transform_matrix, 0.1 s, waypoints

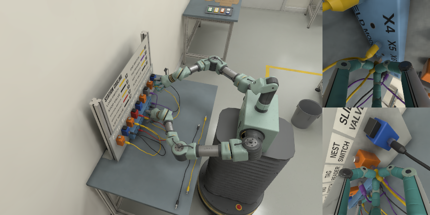R 721 -223 172, 78 6 -62, -62 -5 -78, 10, tips 0 -10 132, 13 7 133, -14 7 133. L 711 -38 58, 67 -39 -63, 72 17 67, 8, tips 0 6 129, 13 -8 134, -14 -5 134. Base. Camera 265 911 1299, 23 -62 -75, -95 -31 -3
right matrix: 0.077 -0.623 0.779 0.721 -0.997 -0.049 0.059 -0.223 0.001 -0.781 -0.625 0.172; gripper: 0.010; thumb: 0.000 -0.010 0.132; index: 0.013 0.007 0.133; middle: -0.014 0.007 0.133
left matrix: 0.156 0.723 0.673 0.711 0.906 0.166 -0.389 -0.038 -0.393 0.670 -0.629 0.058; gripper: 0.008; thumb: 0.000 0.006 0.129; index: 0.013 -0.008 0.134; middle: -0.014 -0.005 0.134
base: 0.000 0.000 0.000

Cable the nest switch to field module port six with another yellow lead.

right matrix: 0.084 -0.616 0.783 0.722 -0.996 -0.050 0.068 -0.223 -0.003 -0.786 -0.618 0.172; gripper: 0.000; thumb: 0.000 -0.008 0.131; index: 0.000 0.004 0.123; middle: 0.000 0.004 0.125
left matrix: 0.161 0.719 0.676 0.715 0.905 0.166 -0.391 -0.038 -0.393 0.675 -0.624 0.059; gripper: 0.000; thumb: 0.000 0.005 0.128; index: 0.003 -0.001 0.125; middle: -0.002 -0.001 0.126
base: 0.000 0.000 0.001
